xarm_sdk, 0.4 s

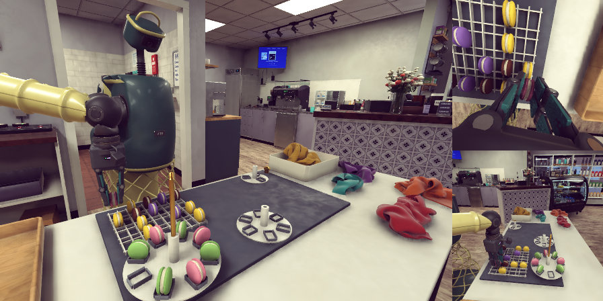R 577 -372 901, 0 0 -100, -32 -95 0, 21. Camera 1190 -568 1180, -66 71 -24, 73 68 2
arm.set_servo_cartesian([577.4, -372.0, 901.3, -179.9, -0.1, -18.9])
arm.set_gripper_position(159)

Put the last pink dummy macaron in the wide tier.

arm.set_servo_cartesian([642.4, -387.6, 928.2, -179.8, 0.3, -35.9])
arm.set_gripper_position(1)
